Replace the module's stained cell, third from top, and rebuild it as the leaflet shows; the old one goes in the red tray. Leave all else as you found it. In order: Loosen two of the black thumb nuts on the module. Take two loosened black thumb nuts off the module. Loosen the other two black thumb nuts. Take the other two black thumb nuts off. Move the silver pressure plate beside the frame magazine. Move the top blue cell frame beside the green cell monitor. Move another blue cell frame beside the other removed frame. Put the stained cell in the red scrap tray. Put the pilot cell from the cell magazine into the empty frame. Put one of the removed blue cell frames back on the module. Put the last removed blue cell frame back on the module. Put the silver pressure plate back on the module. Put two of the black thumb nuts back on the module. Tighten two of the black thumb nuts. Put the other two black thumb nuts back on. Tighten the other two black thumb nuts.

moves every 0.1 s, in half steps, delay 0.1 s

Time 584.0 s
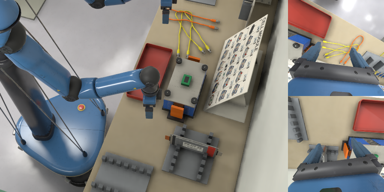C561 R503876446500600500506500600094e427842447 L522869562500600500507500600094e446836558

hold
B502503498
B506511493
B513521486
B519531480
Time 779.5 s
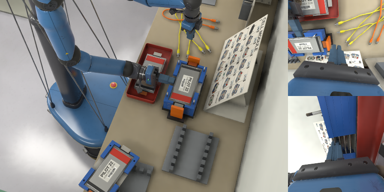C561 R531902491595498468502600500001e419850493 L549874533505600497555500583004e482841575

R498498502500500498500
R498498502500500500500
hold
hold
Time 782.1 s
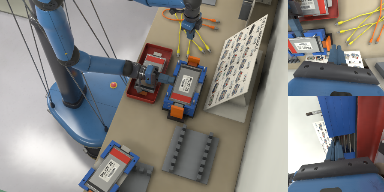C561 R530903491595500468500600500004e416850492 L550875533505600497555500583004e482841575

R461502510
R461498510
R473486509500500500505
R484470498500502496500
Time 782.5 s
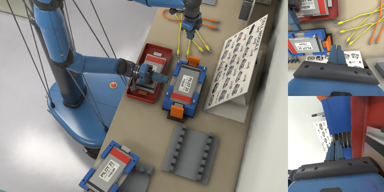C561 R522902494595501468499600500005e409850489 L549874533505600497555500583004e482841575

R490456481497504494500
R491450451493508487500
R485446421487512477500
R478446404485514473500
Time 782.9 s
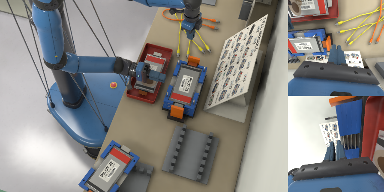C561 R520893486593493464506600496010e403849489 L549874533505600497555500583004e482841575

R469450395487516473500
R462454393487518473500
R458458394487518475500
R456460394487516477500
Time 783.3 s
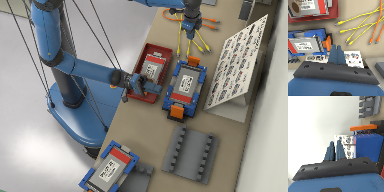C561 R513882463585471455524596484010e401849494 L549874533505600497555500583004e482841575

R454462394486514479500
R455466396484512484500
R455468400483510490500
R449472405485506494500
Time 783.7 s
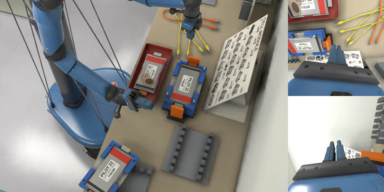C561 R503874440575455452535589471010e406849499 L549874533505600497555500583004e482841575

R444480411487500495500
R437490416492498501500
R427500421499500506500
R420512428503502510500
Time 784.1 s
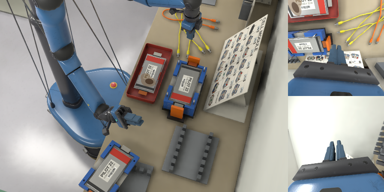C561 R490870421575451456535586464010e412850500 L549874533505600497555500583004e482841575

R414526433508502515500
R409540439512504521500
R407548444515506523500
R406554452519506524500
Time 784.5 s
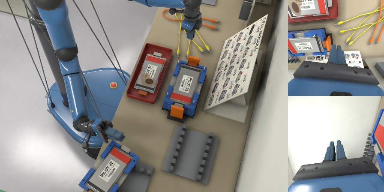C561 R470877407580464452523592469010e416850497 L549874533505600497555500583004e482841575

R407560460525504525500
R408564468531502523500
R415564475532502521500
R438560483528502515500
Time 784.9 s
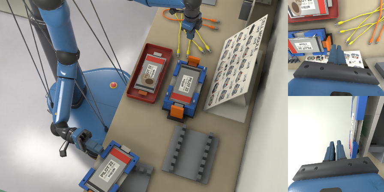C561 R449891399583489446505599488010e416850492 L549874533505600497555500583004e482841575

R466552486519500508500
R491540491510500503500
R503528494504500502500
R506516495
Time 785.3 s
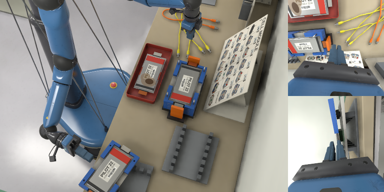C561 R443901396583500445500600500010e414850486 L549874533505600497555500583004e482841575

R504508498
hold
hold
hold
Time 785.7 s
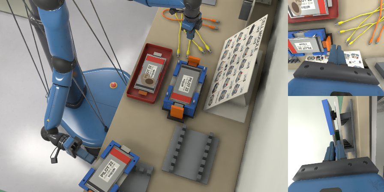C561 R443903396583500445500600500010e414850484 L549874533505600497555500583004e482841575

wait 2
R502500500
R506498497
R510498495
R515498492
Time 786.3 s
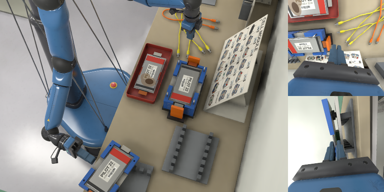C561 R445903395583501445499600500010e414850484 L549874533505600497555500583004e482841575

R517498490
R517500490
R517500490
R515500490
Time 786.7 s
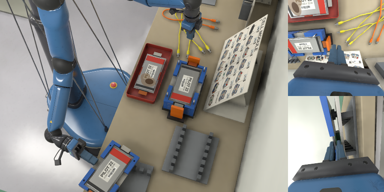C561 R449903393584500445500600500010e414849483 L549874533505600497555500583004e482841575

R513500491
R509500493
R506498495
hold
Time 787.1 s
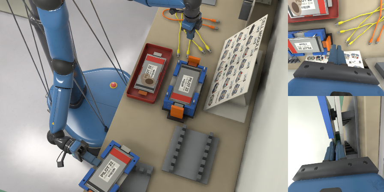C561 R451903391583501445500600500010e414849482 L549874533505600497555500583004e482841575

hold
R500500500500500500490
hold
hold
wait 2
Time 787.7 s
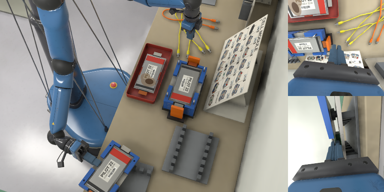C561 R451903391583501445500600500002e414849482 L549874533505600497555500583004e482841575

hold
R500498500
R500498500498500498500
R500496500
R500494500
R500490500498500498500
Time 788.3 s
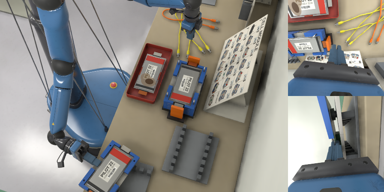C561 R451903391584500445500600500002e414849482 L549874533505600497555500583004e482841575

R500484500
R500480502
R500482502
R500482502
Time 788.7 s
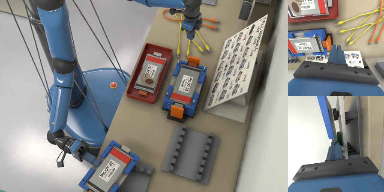C561 R451901391584501445499600500002e415850484 L549874533505600497555500583004e482841575

R500486502497500494500
hold
hold
R498494500496500496500
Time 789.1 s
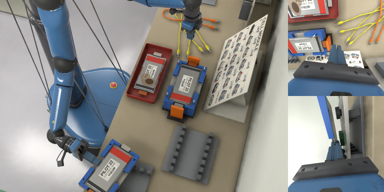C561 R451899391583500445500600500002e415850485 L549874533505600497555500583004e482841575

hold
hold
hold
R500494502498500496500
R504490502
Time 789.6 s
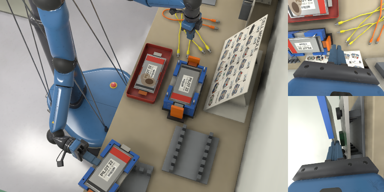C561 R451899391583499445501600499002e415850484 L549874533505600497555500583004e482841575

R512482499
R524468495498498496500
R537452492498496496500
R553446492498494496500
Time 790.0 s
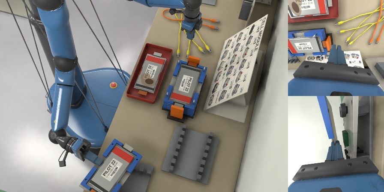C561 R456894389584499446501600499002e416850487 L549874533505600497555500583004e482841575

R566444493498492496500
R576452496498492496500
R587466501498492496500
R594480510498490496500
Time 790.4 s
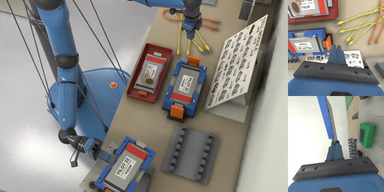C561 R473885388587499450501600500002e417850489 L549874533505600497555500583004e482841575

R597488522496490496500
R594494534498490496500
R590494549498488496500
R581494562498488496500
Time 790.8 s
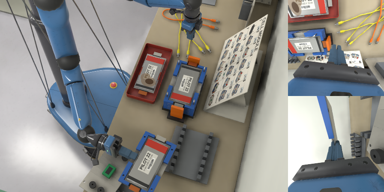C561 R495884395590498457501600499002e418850488 L550874533505600497555500583004e482841575

R574494570498490498500
R565496579498490498500
R558496588498490496500
R550496593498490496500
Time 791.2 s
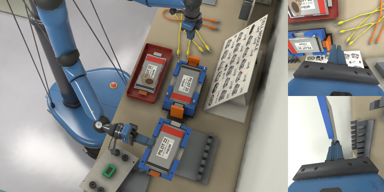C561 R510884411593499463501600499002e416850494 L550874533505600497555500583004e482841575

R544494594498490496500
R539494596498492496500
R535494599498494496500
R531496599
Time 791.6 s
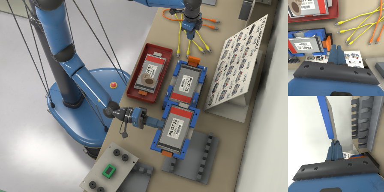C561 R519884432594499467501600499002e409849499 L550874533505600497555500583004e482841575

R526494596
R522494588
R517496581
R516496575
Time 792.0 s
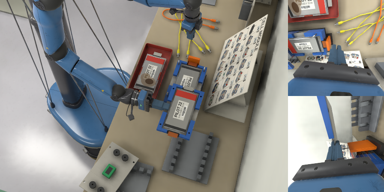C561 R524884452595499468501600499002e403849498 L549874533505600497555500583004e482841575

R516494573
R514494573
R514494575
R515496585500498496500
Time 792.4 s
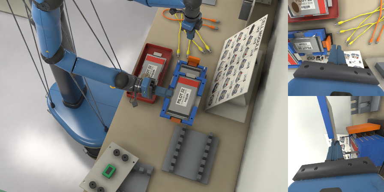C561 R528884467595499468501600499002e401849494 L549874533505600497555500583004e482841575

R518496593
R515500587
R512504573
R508508551
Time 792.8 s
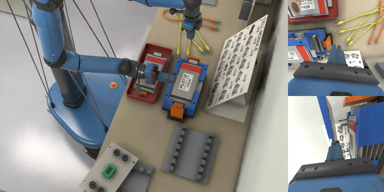C561 R531886486595499468501600499002e406849490 L550874533505600497555500583004e482841575

R505508532
R502508516
R501506506
R498504500
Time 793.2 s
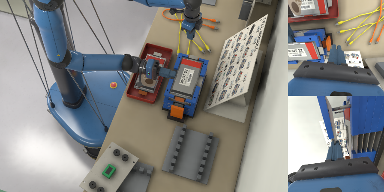C561 R532888490595498469501600499002e409850490 L550874533505600497555500583004e482841575

R498500498
R498498500
hold
hold
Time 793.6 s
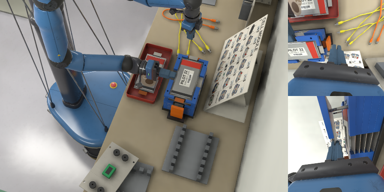C561 R532889490595499469501600499002e409850490 L550874533505600497555500583004e482841575

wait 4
R498492502
R498490502
hold
hold
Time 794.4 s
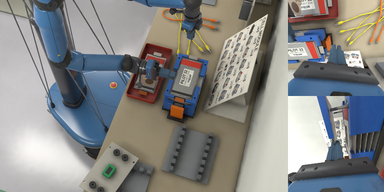C561 R532889490595499469501600499002e409850490 L549874533505600497555500583004e482841575

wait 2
R500496502500502498500
R500498502502502498500
R500498502
R498502502
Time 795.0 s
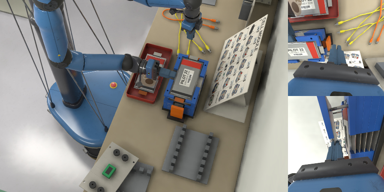C561 R532889490595500468500600500002e409850490 L550874533505600497555500583004e482841575

R498504502
R498506500
R500506500
R500506502
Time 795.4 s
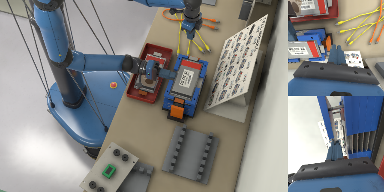C561 R532892490595500468501600500002e411850491 L550874533505600497555500583004e482841575

R498506502
R498506500
R498506500
R498508500
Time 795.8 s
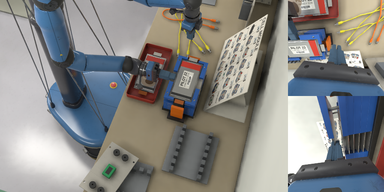C561 R532894490595499468501600500002e412850491 L549874533505600497555500583004e482841575

R498512500
R500498500
hold
R498498500500500498500
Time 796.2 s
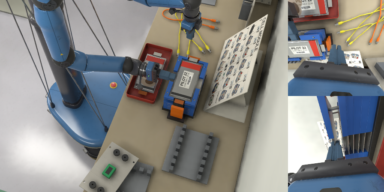C561 R532894490595499468501600500002e412850491 L549874533505600497555500583004e482841575

hold
hold
hold
R500496502500498498500
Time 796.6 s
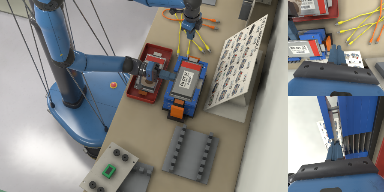C561 R532894490595499468501600500002e412850491 L549874533505600497555500583004e482841575

R500494502
R498494502
R498494502500502496500
R496494502
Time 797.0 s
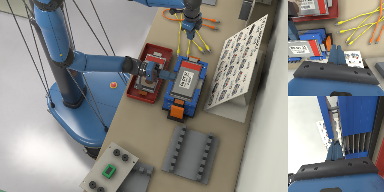C561 R532894491595500468500600500002e412850491 L550874533505600497555500583004e482841575

R496494500500502496500
hold
R498496498500500496500
R500496498500498496500
R502494500
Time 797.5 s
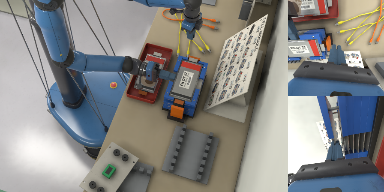C561 R532894490595500469500600500002e412850491 L550874533505600497555500583004e482841575

R502494502
R500494504500502496500
R500496504
R498498502
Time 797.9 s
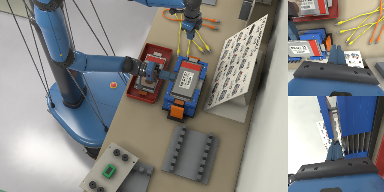C561 R532894490595500468500600501002e412850491 L549874533505600497555500583004e482841575

hold
hold
hold
R498496502
R498498502
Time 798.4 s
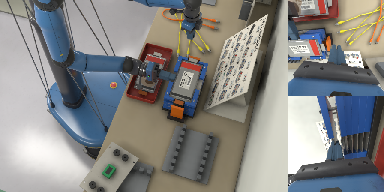C561 R532894490595500468500600501002e412850491 L549874533505600497555500583004e482841575

R500500502
R500502502
R498504502
R498506502
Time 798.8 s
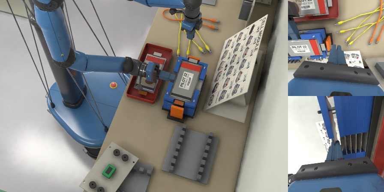C561 R532896490595500468500600501002e413850491 L549874533505600497555500583004e482841575

R500506502
R500506502
R498504502
R498500502
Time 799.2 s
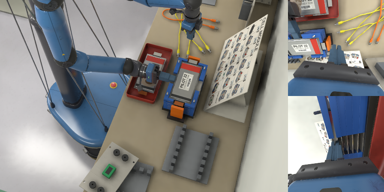C561 R532898490595500468500600501002e415850492 L549874533505600497555500583004e482841575

R500498502
hold
hold
hold
